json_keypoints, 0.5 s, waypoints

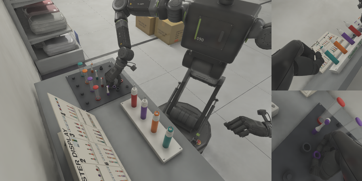R 387 -380 -4, 0 0 -100, 96 -29 0, 9, tips 17 29 107, 18 62 108, 6 43 74, -10 40 66, -21 39 59. L 387 249 118, 55 -57 -61, -25 59 -77, 0, tips 35 -65 102, 21 -42 64, 6 -40 64, -10 -38 59, -22 -37 55. Base. Camera 916 159 741, -57 -40 -72, -59 80 2
{"right": {"points": [387.3, -380.2, 116.2, 373.3, -375.9, -3.8, 401.2, -384.4, -3.9], "thumb": [17.5, 28.8, 106.9], "index": [17.9, 62.3, 108.0], "middle": [6.2, 43.5, 74.4], "ring": [-10.2, 40.0, 66.0], "little": [-20.9, 39.2, 59.2]}, "left": {"points": [320.4, 317.5, 190.8, 384.2, 254.8, 110.2, 389.1, 243.1, 125.6], "thumb": [34.8, -65.1, 102.2], "index": [20.7, -42.2, 63.7], "middle": [5.8, -39.8, 64.2], "ring": [-9.9, -37.7, 58.8], "little": [-22.1, -37.4, 54.9]}, "base": [0.0, 0.0, 0.000]}

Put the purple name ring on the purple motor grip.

{"right": {"points": [387.4, -380.1, 120.2, 377.7, -377.2, 0.2, 396.8, -383.0, 0.1], "thumb": [17.4, 32.5, 105.0], "index": [17.9, 58.3, 106.1], "middle": [6.3, 43.6, 69.0], "ring": [-10.2, 40.0, 60.8], "little": [-21.0, 39.2, 55.7]}, "left": {"points": [321.5, 317.6, 190.6, 384.7, 255.0, 109.4, 389.8, 243.4, 124.8], "thumb": [34.7, -64.9, 101.4], "middle": [5.8, -39.8, 64.1], "ring": [-10.0, -37.7, 58.7], "little": [-21.7, -37.1, 54.9]}, "base": [-0.1, -0.1, 0.000]}
